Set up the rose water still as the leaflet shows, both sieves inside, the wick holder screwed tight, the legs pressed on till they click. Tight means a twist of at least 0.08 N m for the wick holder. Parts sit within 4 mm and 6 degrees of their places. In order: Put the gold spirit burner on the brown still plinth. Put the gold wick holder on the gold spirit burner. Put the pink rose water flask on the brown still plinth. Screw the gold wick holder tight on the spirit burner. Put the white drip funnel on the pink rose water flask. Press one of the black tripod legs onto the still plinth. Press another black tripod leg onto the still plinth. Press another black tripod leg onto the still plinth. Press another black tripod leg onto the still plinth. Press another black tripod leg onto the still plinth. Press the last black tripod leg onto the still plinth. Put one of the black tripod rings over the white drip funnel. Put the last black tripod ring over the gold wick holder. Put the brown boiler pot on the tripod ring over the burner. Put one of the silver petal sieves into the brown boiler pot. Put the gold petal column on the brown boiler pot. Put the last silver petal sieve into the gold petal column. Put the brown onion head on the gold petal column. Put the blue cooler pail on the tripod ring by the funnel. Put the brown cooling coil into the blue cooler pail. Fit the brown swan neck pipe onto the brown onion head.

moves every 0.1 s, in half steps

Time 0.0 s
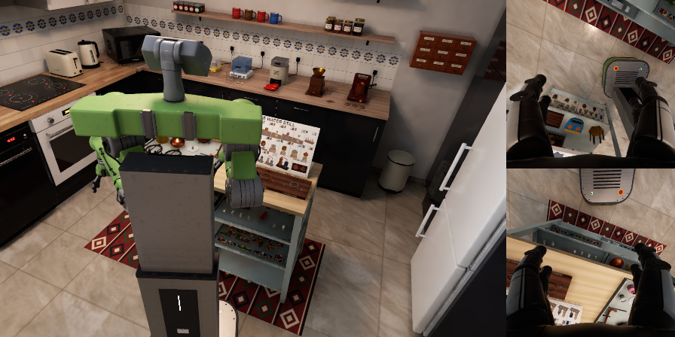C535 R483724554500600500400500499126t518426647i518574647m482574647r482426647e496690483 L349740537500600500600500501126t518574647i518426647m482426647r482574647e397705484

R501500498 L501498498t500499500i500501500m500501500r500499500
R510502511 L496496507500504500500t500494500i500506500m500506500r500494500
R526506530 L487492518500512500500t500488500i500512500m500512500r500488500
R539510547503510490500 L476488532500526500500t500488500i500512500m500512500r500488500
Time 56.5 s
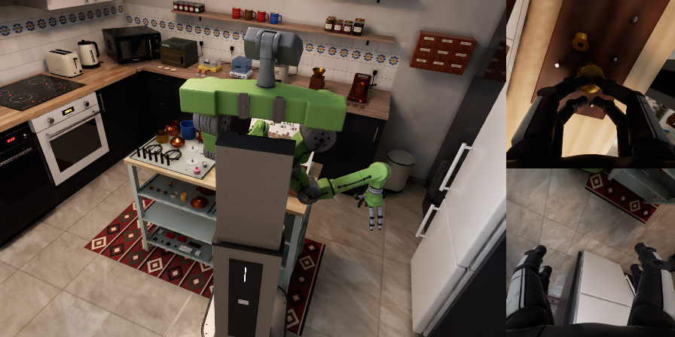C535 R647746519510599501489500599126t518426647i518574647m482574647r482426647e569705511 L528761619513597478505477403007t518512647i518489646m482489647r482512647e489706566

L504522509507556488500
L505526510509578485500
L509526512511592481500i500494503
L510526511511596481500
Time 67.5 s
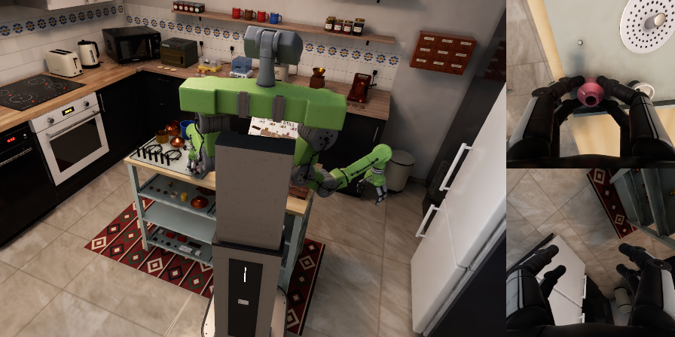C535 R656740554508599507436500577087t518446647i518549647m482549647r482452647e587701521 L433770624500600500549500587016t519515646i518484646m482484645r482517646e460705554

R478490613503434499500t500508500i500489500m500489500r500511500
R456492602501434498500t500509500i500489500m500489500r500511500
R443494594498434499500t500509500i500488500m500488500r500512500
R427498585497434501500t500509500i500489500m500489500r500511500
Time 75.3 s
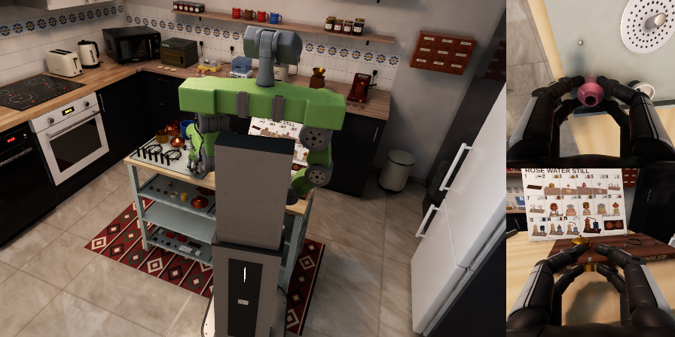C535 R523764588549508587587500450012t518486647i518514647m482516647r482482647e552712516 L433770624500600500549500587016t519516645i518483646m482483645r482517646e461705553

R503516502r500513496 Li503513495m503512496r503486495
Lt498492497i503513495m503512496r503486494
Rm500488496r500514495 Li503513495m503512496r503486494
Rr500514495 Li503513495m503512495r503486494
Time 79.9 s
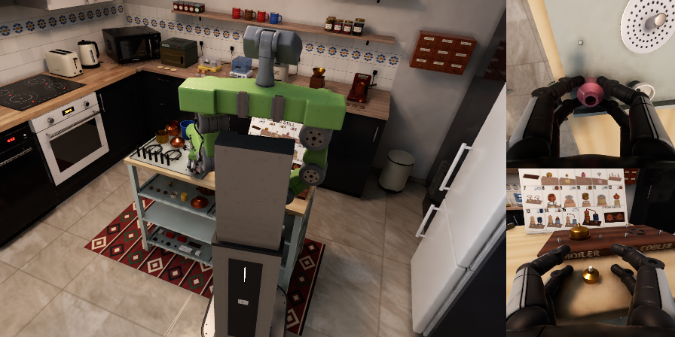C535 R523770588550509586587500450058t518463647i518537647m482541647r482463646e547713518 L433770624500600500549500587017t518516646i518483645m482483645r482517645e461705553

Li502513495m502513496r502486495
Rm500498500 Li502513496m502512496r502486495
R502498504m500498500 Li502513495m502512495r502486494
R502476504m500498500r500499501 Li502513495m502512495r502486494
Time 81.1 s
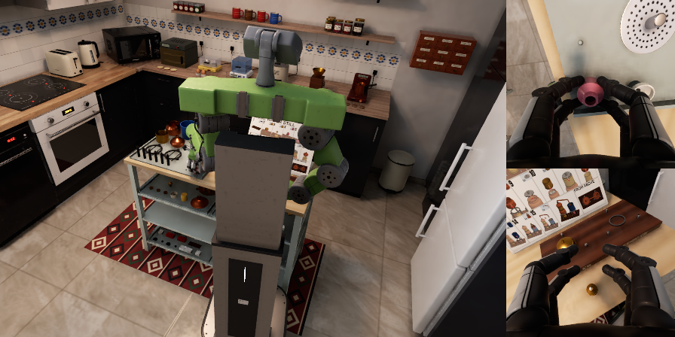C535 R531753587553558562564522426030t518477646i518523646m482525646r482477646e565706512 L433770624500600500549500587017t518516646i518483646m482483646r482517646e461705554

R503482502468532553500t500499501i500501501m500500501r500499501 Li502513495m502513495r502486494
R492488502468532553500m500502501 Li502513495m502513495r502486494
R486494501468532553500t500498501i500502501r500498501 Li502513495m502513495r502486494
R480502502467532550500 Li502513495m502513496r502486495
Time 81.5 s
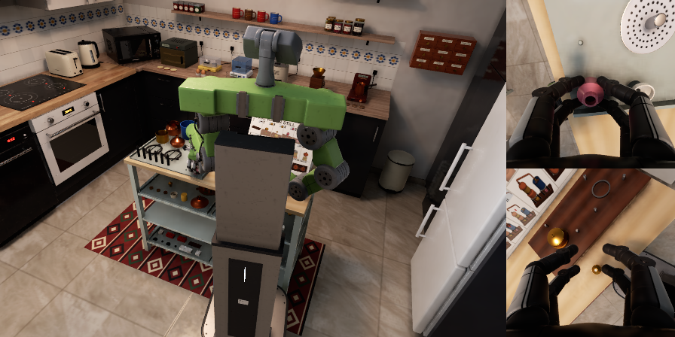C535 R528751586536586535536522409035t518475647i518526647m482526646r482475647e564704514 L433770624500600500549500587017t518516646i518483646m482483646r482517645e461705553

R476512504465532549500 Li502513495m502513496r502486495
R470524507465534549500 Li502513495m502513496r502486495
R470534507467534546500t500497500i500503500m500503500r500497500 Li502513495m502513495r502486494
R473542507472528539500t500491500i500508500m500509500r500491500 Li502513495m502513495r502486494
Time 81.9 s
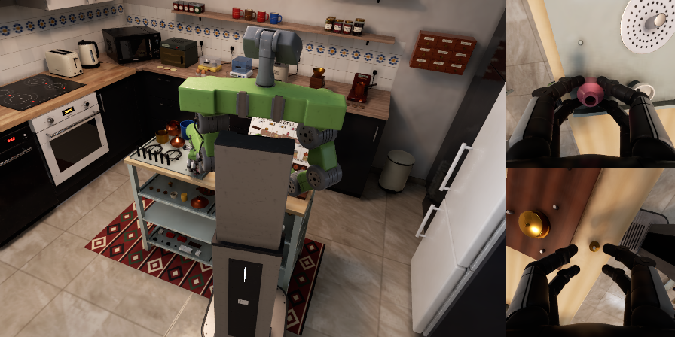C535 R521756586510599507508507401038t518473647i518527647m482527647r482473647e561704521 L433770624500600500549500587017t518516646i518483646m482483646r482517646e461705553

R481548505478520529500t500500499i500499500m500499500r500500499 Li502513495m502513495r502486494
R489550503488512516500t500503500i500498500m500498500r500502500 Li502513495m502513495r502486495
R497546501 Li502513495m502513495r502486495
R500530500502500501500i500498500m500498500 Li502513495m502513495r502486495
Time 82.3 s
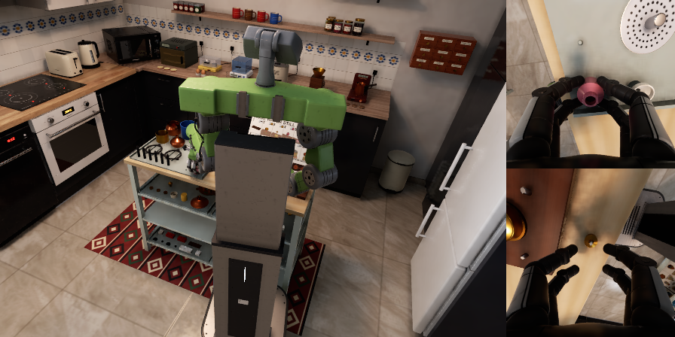C535 R518765586500600499500499400036t518474647i518527647m482527647r482473647e560707524 L433770624500600500549500587017t518516646i518483646m482483646r482517646e461705553

R502514501 Li502513495m502513495r502486494
Li502513495m502512495r502486494
Li502513495m502512495r502486494
R503506502 Li502513495m502513495r502486495
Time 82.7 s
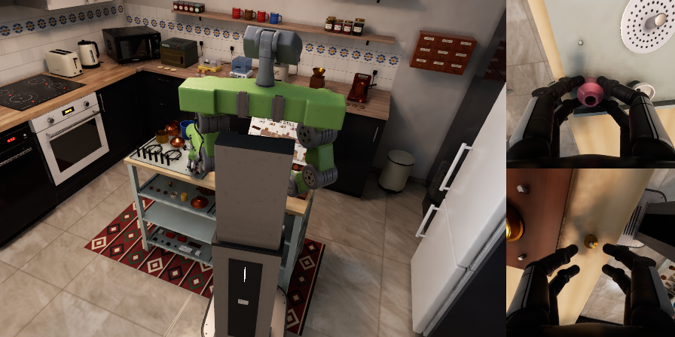C535 R518766586500600500501500400035t518474647i518526647m482526646r482474647e560708523 L433770624500600500549500587017t518516646i518483646m482483646r482517645e461705553

R503522502 Li502513495m502513495r502486495
R504536500 Li502513495m502513496r502486495
R503540499 Li502513495m502513495r502486494
R502534501 Li502513495m502513495r502486494
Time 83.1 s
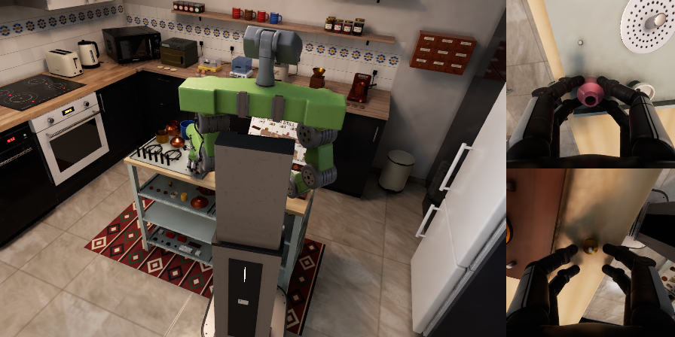C535 R518772586500600500501500400035t518474647i518526647m482526646r482474647e560709523 L433770624500600500549500587017t518516646i518483646m482483646r482517646e461705553

Li502513495m502513495r502486494
R503510502 Li502513495m502513495r502486495
Li502513495m502513495r502486495
Rt500504500i500496500m500497500r500504500 Li502513495m502513495r502486495
Rt500510500i500491500m500491500r500509500 Li502513495m502513495r502486494
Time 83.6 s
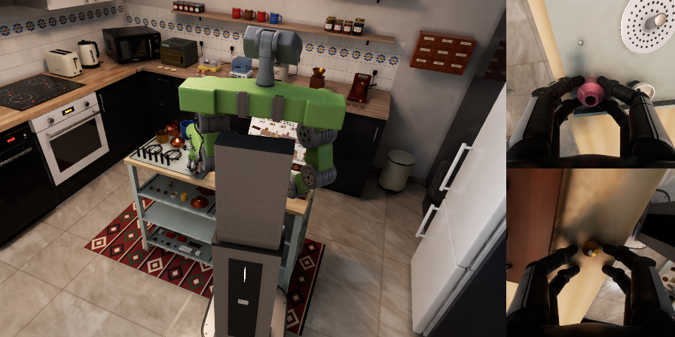C535 R518773586500600500501500400035t518475647i518526647m482526646r482474647e560710523 L433770624500600500549500587017t518516646i518483646m482483646r482517646e461705553

Rt500511500i500488500m500488500r500512500 Li502513495m502513495r502486494
R502504501t500503499i500495499m500495499r500505499 Li502513495m502513496r502486495
Rt500508497i500487496m500489496r500512496 Li502513495m502513496r502486495
Rt500514494i500479491m500483492r500517492 Li502513495m502513495r502486495
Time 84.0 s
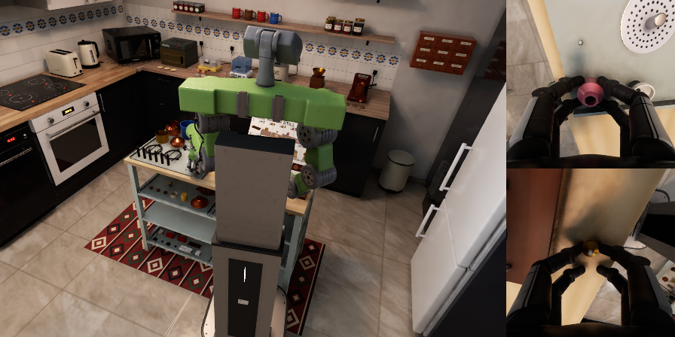C535 R518773586500600500501500400021t518482647i518519647m482516645r482484646e560710523 L433770624500600500549500587017t518516646i518483646m482483646r482517646e461705553

Rt500517493i500478490m500481491r500519491 Li502513495m502513495r502486495
Rt500517493i500477491m500485494r500515494 Li502513495m502513495r502486495
Rt500517493m500490496 Li502513495m502513495r502486494
Rr500510496 Li502513495m502513495r502486494
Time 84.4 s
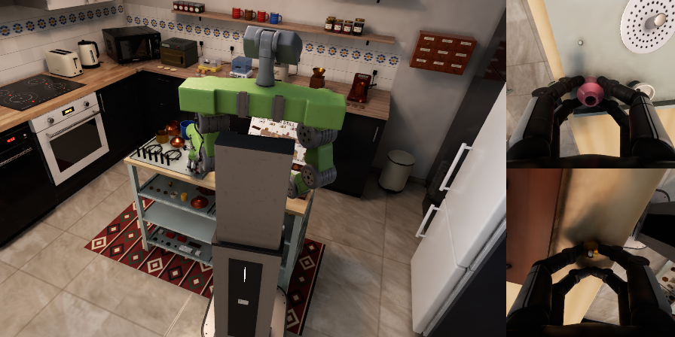C535 R518773586500600500501500400017t518484646i518517646m482506642r482494642e560710523 L433770624500600500549500587017t518516646i518483646m482483646r482517646e461705553

Ri500477490 Li502513495m502513495r502486494
Li502513495m502513495r502486495
Li502513495m502513495r502486495
Li502513495m502513495r502486495
R502502501 Li502513495m502513495r502486494
Li502513495m502513495r502486494
Li502513495m502513495r502486494
Li502513495m502513495r502486495
Li502513495m502513495r502486495
R502492504 Li502513495m502513495r502486495
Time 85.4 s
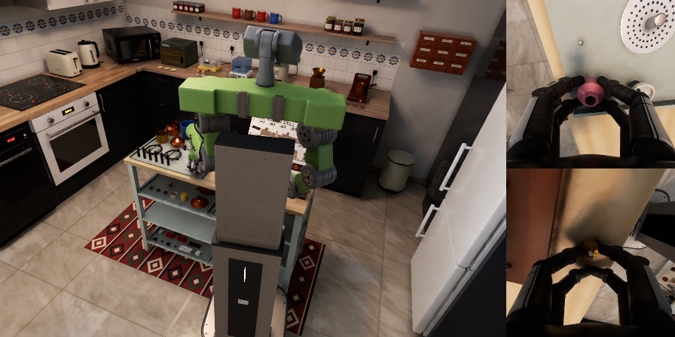C535 R518773586500600500501500400017t518484646i518518646m482506642r482495642e560710523 L433770624500600500549500587017t518516646i518483646m482483646r482517646e461705553

R502472504 Li502513495m502513495r502486495
R505458508500490500500 Li502513495m502513495r502486494
R510454518500474500500 Li502513495m502513495r502486494
R517454529500456500500 Li502513495m502513495r502486494
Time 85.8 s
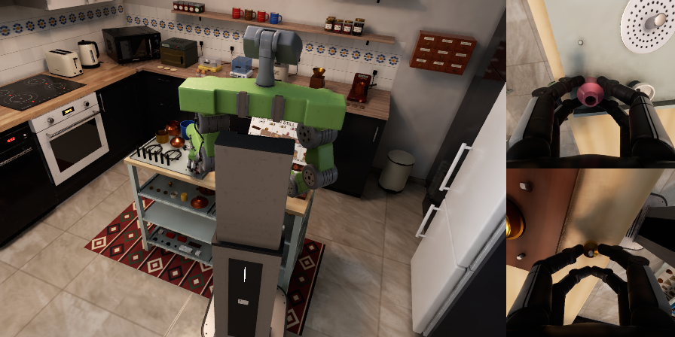C535 R519765587500600501509501400017t518484646i518518646m482506642r482495642e560708523 L433770624500600500549500587017t518516646i518483646m482483646r482517646e461705553

R523452540500442500500 Li502513495m502513495r502486495
R525452551500432500500 Li502513495m502513495r502486495
R529456560500430500500 Li502513495m502513495r502486495
R530464565499430502500 Li502513495m502513495r502486495
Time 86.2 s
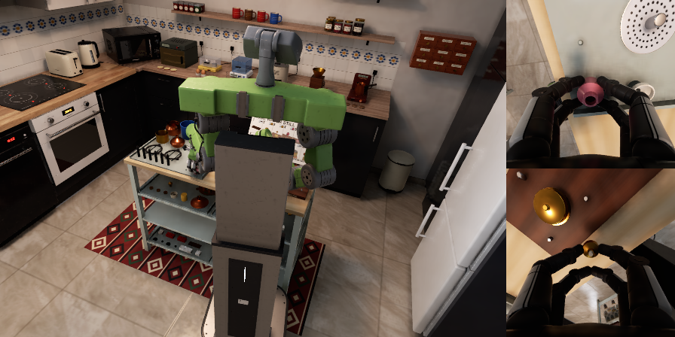C535 R523755596499600501551501414017t518484646i518518646m482506642r482495642e559702529 L433770624500600500549500587017t518516646i518483646m482483646r482517646e461705553

R530472565497430501500 Li502513495m502513495r502486494
R528482562498430499500 Li502513495m502513495r502486494
R524494552501430498500 Li502513495m502513495r502486494
R517504541503436499500 Li502513495m502513495r502486495
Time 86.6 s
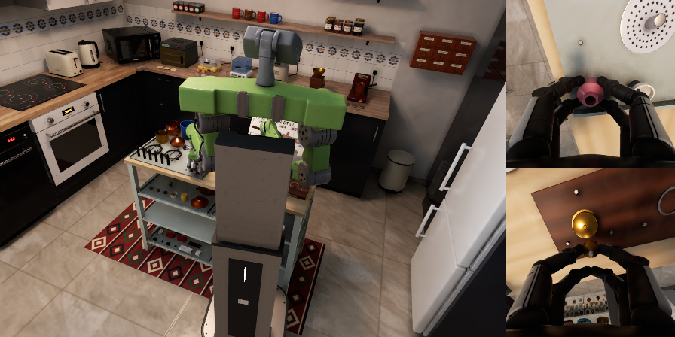C535 R529751609499600499586500449017t518484646i518518646m482506642r482495642e557697540 L433770624500600500549500587017t518516646i518483646m482483646r482517646e461705553

R513512529503446499500 Li502513495m502513495r502486495
R509522520503464499500 Li502513495m502513495r502486495
R506534513 Li502513495m502513495r502486495
R505532508500496500500 Li502513495m502513495r502486495
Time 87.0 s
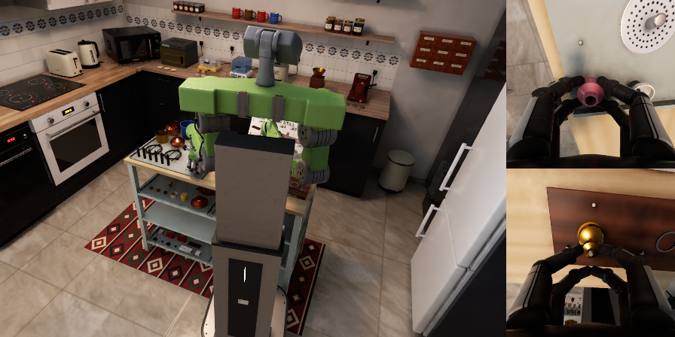C535 R531754613500600500597500474017t518484646i518518646m482506642r482495642e557696542 L433770624500600500549500587017t518516646i518483646m482483646r482517646e461705553

Lt500492497i502513495m502513495r502486495
Li502513495m502513495r502486494
Li502513495m502513495r502486494
Lt499492497i502513495m502512495r502486494
R502506504 Li502513495m502512495r502486494
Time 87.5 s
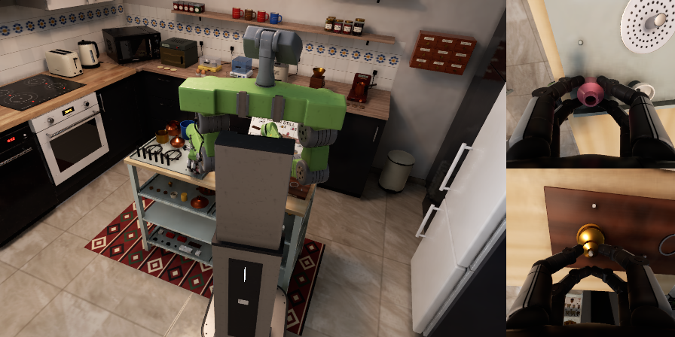C535 R531756613500600500597500475017t518484646i518518646m482506642r482495642e557697542 L433770624500600500549500587017t519516646i518483646m482483646r482517646e461705553

R502510504 Li502513495m502512496r502486495
R503514502 Li502513495m502512496r502486495
R503514502 Li502513495m502512496r502486495
R503514502 Li502513495m502513495r502486494
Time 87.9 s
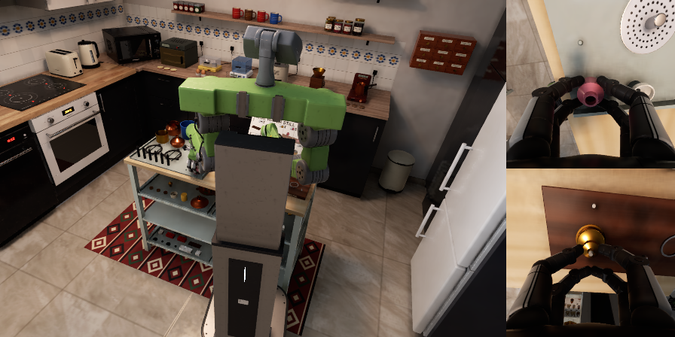C535 R531758613500600500597500475017t518484646i518518646m482506642r482495642e557698542 L433770624500600500549500587017t519516646i518483646m482483646r482517646e461705553

R502514504 Li502513495m502513495r502486494
R501514503 Li502513495m502513495r502486494
R501512503 Li502513495m502512496r502486495
R501512503 Li502513495m502512496r502486495
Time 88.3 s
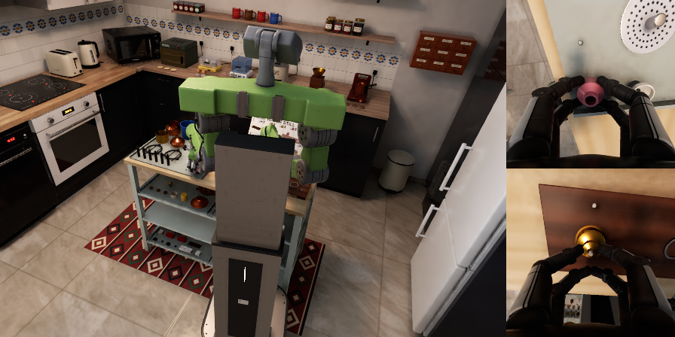C535 R531760613500600500597500475017t518484646i518518646m482506642r482495642e557698543 L433770624500600500549500587017t519516646i518483646m482483645r482517645e461705553

R502514504 Li502513495m502512496r502486495
R503512502 Li502513495m502513496r502486495
R503502502 Li502513495m502513495r502486494
Li502513495m502513495r502486494
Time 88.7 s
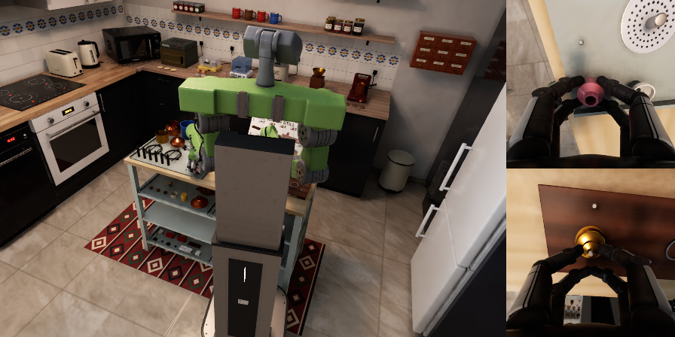C535 R531761613500600500597500475017t518484646i518517646m482506642r482495642e557698542 L433770623500600500549500587017t519516646i518483646m482483646r482517646e461705553

R502504504 Li502513495m502512495r502486494
Li502513495m502512495r502486495
Li502513495m502512495r502486495
Li502513495m502512496r502486495
Rt500517492i500474488m500488494r500512493 Li502513495m502512496r502486495
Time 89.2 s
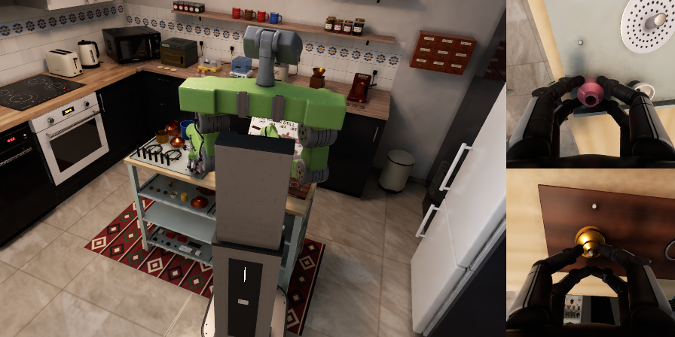C535 R531761613500600500597500475017t518484646i518517646m482506642r482495642e557698543 L433770624500600500549500587017t519516646i518483646m482483645r482517646e461705553

R502510501t500526487i500463479m500477486r500523485 Li502513495m502512496r502486495
R502518501500502500500t500529484i500459475m500473482r500527482 Li502513495m502512496r502486495
R499518502500522500500t500530484i500458474m500472481r500528481 Li502513495m502512496r502486495
R495516504500550500500m500473482 Li502513495m502512495r502486494
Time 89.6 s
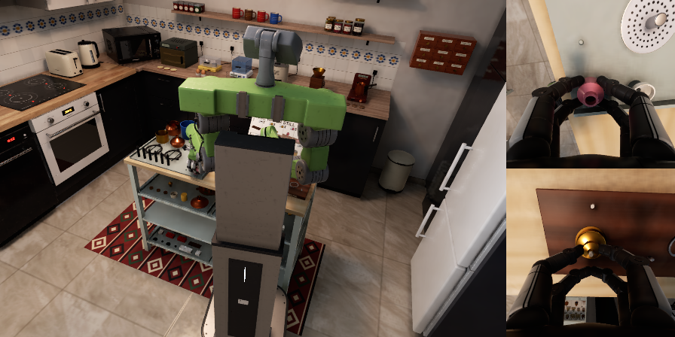C535 R530761614500600501594500465016t518485646i518517646m482505642r482495642e557699542 L433770623500600500549500587017t519516646i518483646m482483646r482517646e461705553

R493516508497580501500m500472481 Li502513495m502513495r502486494
R491516511497602501500 Li502513495m502513496r502486495
R492516514497616501500 Li502513495m502512496r502486495
R495516516499618502500 Li502513495m502512496r502486495
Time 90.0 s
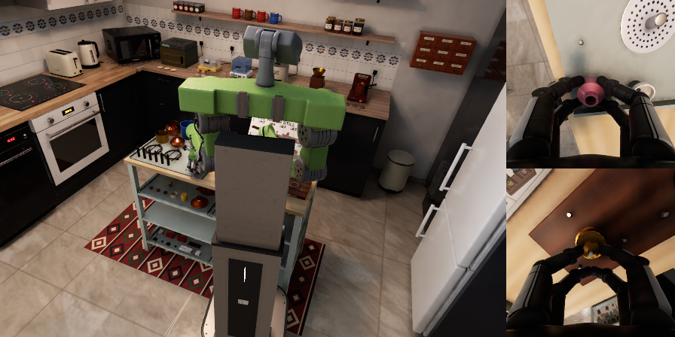C535 R528761616501600501547500412016t518485646i518517646m482505642r482495642e556700545 L433770624500600500549500587017t519516646i518483646m482483646r482517646e461705553

R497516517499618502500 Li502513495m502512495r502486494
R501516517499620502500 Li502513495m502512495r502486494
R506516518499620502500 Li502513495m502512495r502486494
R508516517499618502500 Li502513495m502512496r502486495
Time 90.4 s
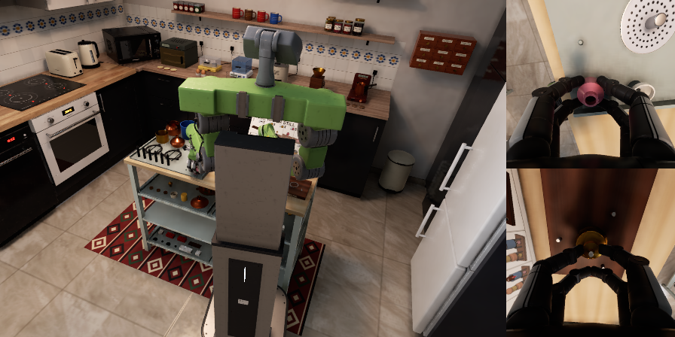C535 R528761619501600501465501406016t518485646i518517645m482505642r482495642e555701548 L433770624500600500549500587017t519516646i518483646m482483645r482517645e461705553

R511516516499618502500 Li502513495m502512496r502486495
R513516513499618502500 Li502513495m502512496r502486495
R517516510501618503500 Li502513495m502512496r502486495
R519516507501620503500 Li502513495m502512496r502486495
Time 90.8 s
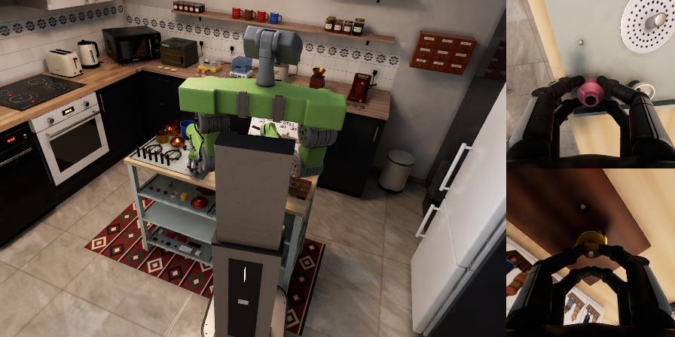C535 R531761622500600500407501462016t518485646i518517645m482505642r482495642e555702551 L433770624500600500549500587017t519516646i518483646m482483646r482517646e461705553

R520516503499618502500 Li502513495m502512496r502486495
R519516500500618500500 Li502513495m502512496r502486495
R518516497500618500500 Li502513495m502512496r502486495
R519516493500620500500 Li502513495m502512496r502486495
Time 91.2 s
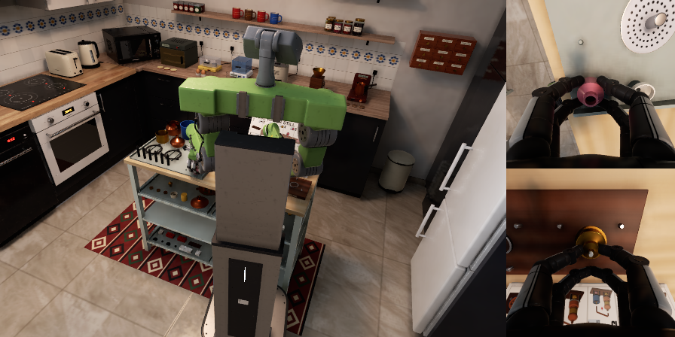C535 R534761622500600500410500544016t518485646i518517645m482505642r482495642e557705550 L433770624500600500549500587017t519516646i518483646m482483646r482517646e461705553

R516516489500620500500 Li502513495m502512496r502486495
R513516487500618500500 Li503513495m503512496r502486495
R511516486500618500500 Li503513495m503512495r503486494
R508516484500618500500 Li503513495m503512495r503486494
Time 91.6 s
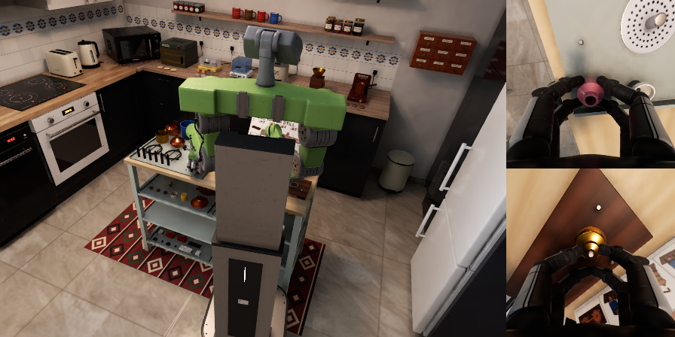C535 R536761619500600500472500596016t518485646i518517645m482505642r482495642e558707547 L433770623500600500549500587017t519516646i518483646m482483645r482517646e461705553

R504516486500606500500 Li503513495m503512496r503486495
R502516489498586499500 Li503513495m503512496r503486495
R501516494498552499500 Li503513495m503512496r503486495
R501516498498522499500 Li503513495m503512496r503486495
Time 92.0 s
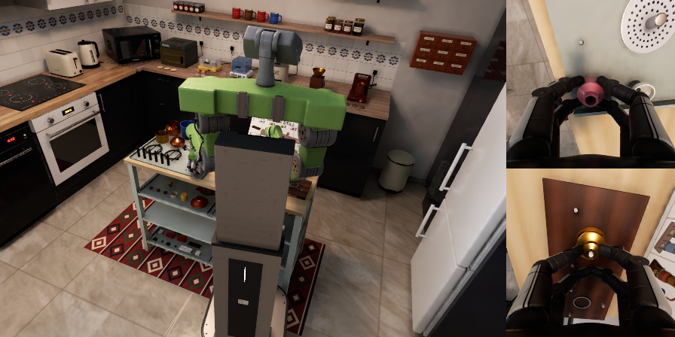C535 R536761617499600501522499598016t518485646i518517645m482505642r482495642e559709545 L433770623500600500549500587017t519516646i518483646m482483645r482517646e461705553

Li503513495m503512496r503486495
Li503513495m503512496r503486495
Li503513495m503512496r503486495
R502510501 Li503513495m503512496r503486495
R502504501t500525487i499463480m500476485r500524485 Li503513495m503512496r503486495
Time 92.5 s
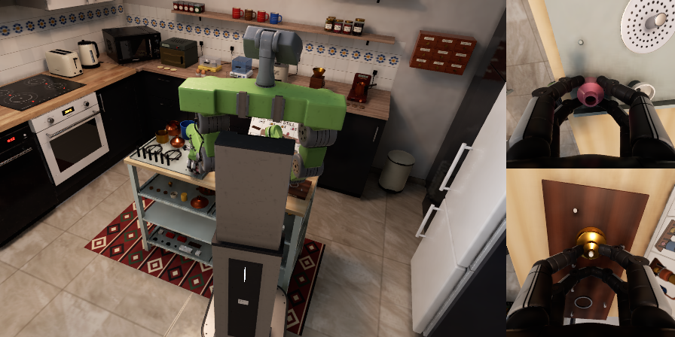C535 R536761616499600500523500597016t518485646i518517646m482505642r482495642e559709545 L433770624500600500549500587017t519516646i518483646m482483646r482517646e461705553

R502502501t500511496i500483494m500489495r500511495 Li503513495m503512496r503486495
Rt500499500i500499500m500500501r500500501 Li503513495m503512496r503486495
Rt500499500i500501500m500501500r500499500 Li503513495m503512496r503486495
Rt500499499m500501499r500499499 Li503513495m503512495r503486494
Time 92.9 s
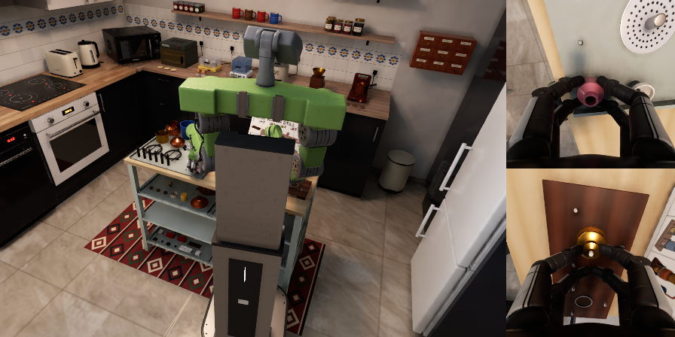C535 R536761616500600500523500597021t518483646i518520646m482507643r482493643e558709545 L433770624500600500549500587017t519516646i518483646m482483646r482517646e461705553

Rt500498499i500501499m500501499r500499499 Li503513495m503512495r503486494
Rt500496500i500503499m500505500r500496500 Li503513495m503512496r503486495
Rt500493501i500505500m500511503r500489503 Li503513495m503512496r503486495
Rt500496501i500506500m500512503r500487503 Li503513495m503512496r503486495
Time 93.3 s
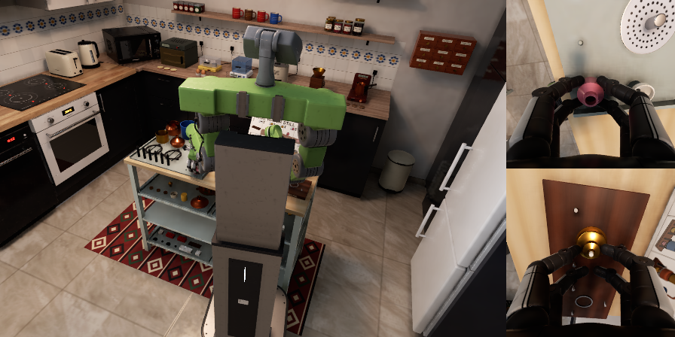C535 R536761616500600500523500597029t518478646i518523646m482514644r482487644e558709545 L433770624500600500549500587017t519516646i518483646m482483645r482517646e461705553

Ri500502501m500511503r500488503 Li503513495m503512496r503486495
R502504504500498500500i500500501m500507502 Li503513495m503512496r503486495
R505504508500478500500r500496501 Li503513495m503512496r503486495
R504504512500452500500 Li503513495m503512496r503486495
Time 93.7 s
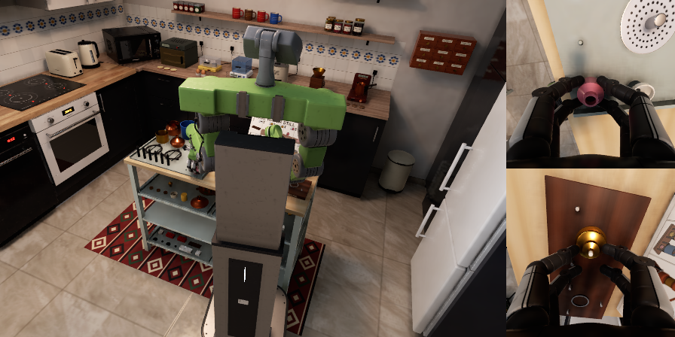C535 R537761617500600500513500599031t518477646i518524647m482522646r482478646e558709545 L433770624500600500549500587017t519516646i518483646m482483646r482517646e461705553

R502504515500422500500i500499500m500501501r500498501 Li503513495m503512496r503486495
R500504519500400500500 Li503513495m503512496r503486495
R497504520500388500500m500501500 Li503513495m503512496r503486495
R494504517500386500500 Li503513495m503512496r503486495
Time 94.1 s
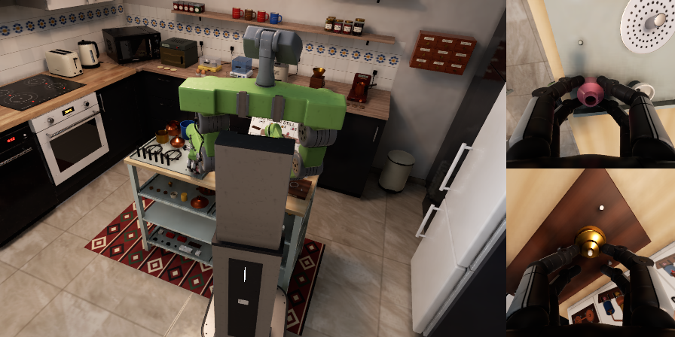C535 R536761620500600500445500583031t518477646i518524647m482523647r482477647e558707548 L433770624500600500549500587017t519516646i518483646m482483646r482517646e461705553

R489504514500386500500 Li503513495m503512495r503486494
R487504513500386500500 Li503513495m503512495r503486494
R485504510500384500500e489484498 Li503513495m503512496r503486495e498504492
R485504505500386500500 Li503513495m503512496r503486495
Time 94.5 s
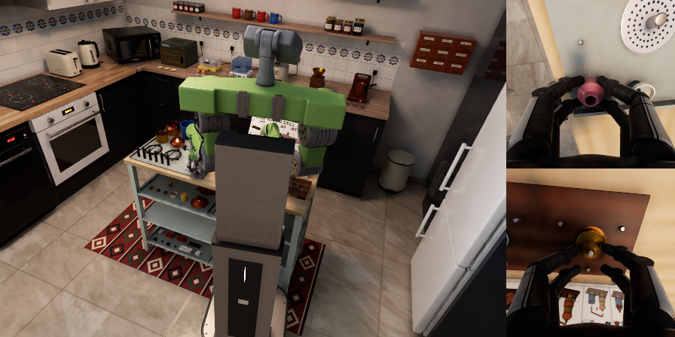C535 R533761622500600500401500517031t518477646i518524647m482523646r482476647e556704550 L433770624500600500549500587017t519516646i518483646m482483645r482517646e461706553

R485504502500386500500 Li503513495m503512496r503486495
R485504498500386500500 Li503513495m503512496r503486495
R486504496500386500500 Li503513495m503512496r503486495
R488504493500386500500 Li503513495m503512496r503486495
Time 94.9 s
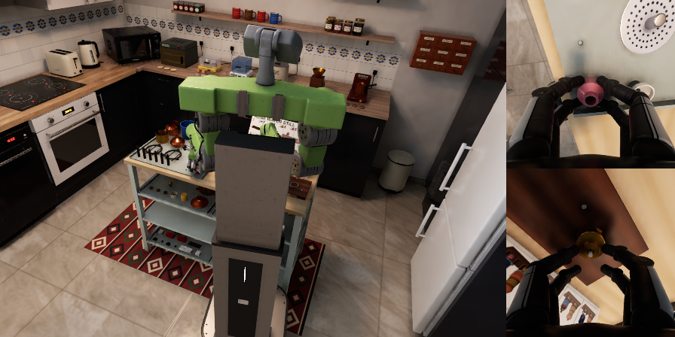C535 R530761621500600500420500440031t518477646i518524647m482523646r482476647e555702550 L433770624500600500549500587017t519516646i518483646m482483646r482517646e461706553

R489504491500386500500 Li503513495m503512496r503486495
R493504489500386500500 Li503513495m503512496r503486495
R497504486498386499500 Li503513495m503512496r503486495
R499504486498386499500 Li503513495m503512496r503486495
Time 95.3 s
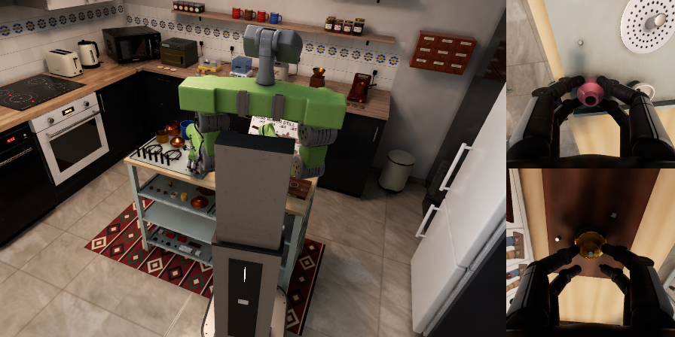C535 R528761618501600500489500401031t518477646i518524647m482523646r482476647e555701548 L433770624500600500549500587017t519516646i518483646m482483646r482517646e461706553

R502504485500386500500 Li503513495m503512496r503486495
R505504484500386500500 Li503513495m503512496r503486495
R509502485500384500500 Li503513495m503512495r503486494
R513504489498386499500 Li503513495m503512495r503486494
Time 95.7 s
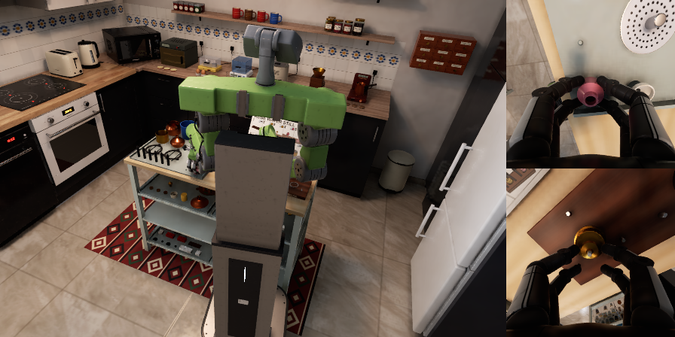C535 R529761614500600501565500424031t518477646i518524647m482523646r482476647e556701544 L433770624500600500549500587017t519516646i518483646m482483645r482517646e461706553

R517504492498386499500 Li503513495m503512496r503486495
R518504494499386502500 Li503513495m503512496r503486495
R518504497499386502500 Li503513495m503512496r503486495
R520504503500386500500 Li503513495m503512496r503486495
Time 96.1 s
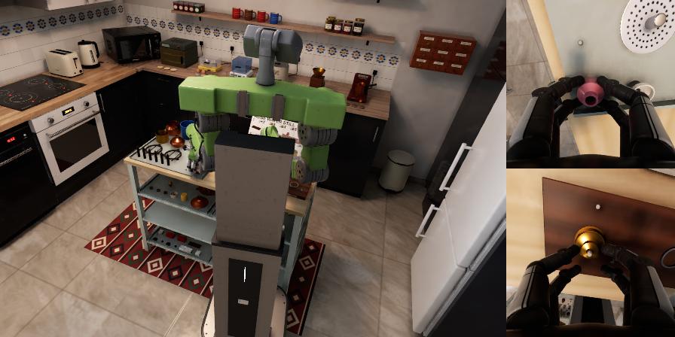C535 R532761613500600500600500495031t518477646i518524647m482523646r482476647e558699542 L433770624500600500549500587017t519516646i518483646m482483645r482517646e461706553

R518504504500386500500 Li503513495m503512496r503486495
R518502509500386500500 Li503513495m503512496r503486495
R515504509498400499500 Li503513495m503512496r503486495
R513504510500418500500t501501500i500498500m500499500r500502500 Li503513495m503512496r503486494
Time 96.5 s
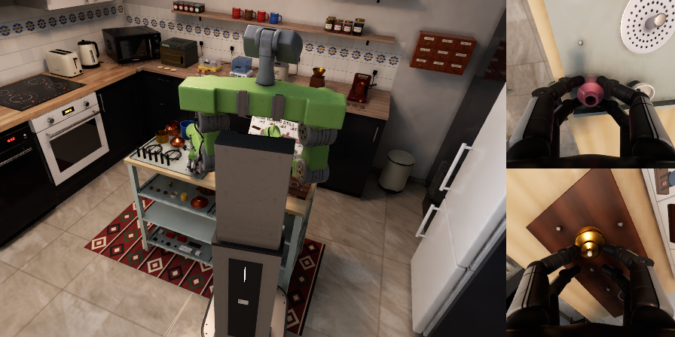C535 R535761614500600500576500565031t518477646i518524647m482523646r482476647e558697542 L433770624500600500549500587017t519516646i518483646m482483646r482517646e461706553

R508504507500450500500t501507500i500492500m500493500r500507500 Li504513495m504512496r503486494
Rt500511500i500489500m500489500r500511500 Li504513495m504512496r503486495
Rt500506498i500490497m500491497r500510497 Li504513495m504512496r504486495
Rt500515493i500477489m500479490r500522490 Li504513495m504512496r504486495
